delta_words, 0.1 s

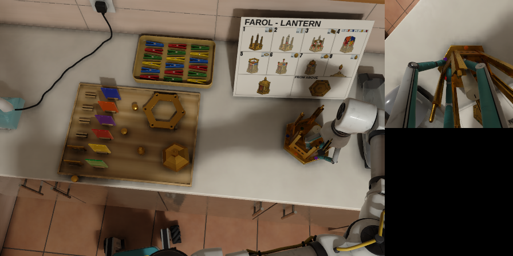R 417 1091 338, 1 100 -2, -30 3 95, 14, tips 0 -16 199, 11 7 199, -10 6 199. Base. Camera 2041, 0 93 36, 100 0 0

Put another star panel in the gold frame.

R left 1 up 1 open 5t500499500i503501501m497501500
